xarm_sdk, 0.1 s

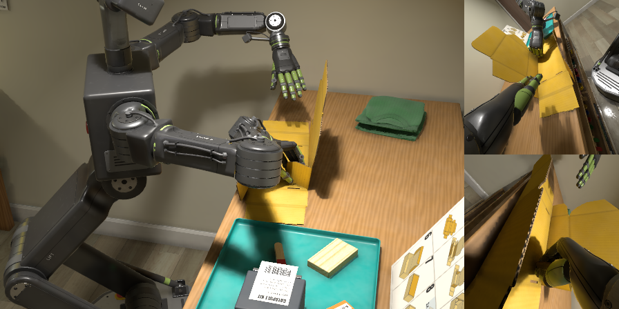R 443 -103 858, 42 -30 -85, 58 82 0, 0, tips 15 40 124, 18 52 125, 3 51 125, -13 49 121, -28 48 109. L 515 278 938, 8 -5 -100, 1 100 -5, 30, tips 56 -104 75, 27 -143 97, 4 -153 102, -18 -145 98, -39 -120 89. Base. Camera 67 -1422 1732, 14 85 -50, 98 -17 -2
right.set_servo_cartesian([442.6, -103.2, 858.4, -180.0, 31.3, 144.7])
right.set_gripper_position(0)
right.move_thumb(14.5, 39.8, 123.6)
right.move_index(18.0, 52.4, 125.0)
right.move_middle(3.3, 50.8, 124.6)
right.move_ring(-12.6, 48.8, 120.8)
right.move_little(-28.3, 47.8, 108.5)
left.set_servo_cartesian([514.8, 278.1, 937.7, -177.0, 4.5, 179.4])
left.set_gripper_position(264)
left.move_thumb(56.1, -103.5, 74.8)
left.move_index(26.7, -143.3, 96.8)
left.move_middle(4.0, -153.2, 102.1)
left.move_ring(-17.8, -144.6, 97.6)
left.move_little(-39.1, -120.1, 88.8)
base.move(0.0, 0.0, 0.0)

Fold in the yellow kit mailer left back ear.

right.set_servo_cartesian([443.3, -104.9, 850.5, -179.4, 31.0, 145.0])
right.move_thumb(18.6, 68.6, 108.6)
right.move_index(19.2, 34.4, 117.2)
right.move_middle(4.3, 44.7, 120.6)
right.move_ring(-12.1, 46.6, 119.7)
right.move_little(-27.2, 48.7, 108.5)
left.set_servo_cartesian([532.3, 273.9, 935.5, -177.2, 3.7, 179.9])
left.set_gripper_position(265)
left.move_thumb(55.2, -103.7, 74.9)
left.move_index(26.8, -143.3, 96.8)
left.move_middle(4.1, -153.1, 102.6)
left.move_ring(-17.9, -144.5, 97.5)
left.move_little(-39.4, -123.0, 84.8)
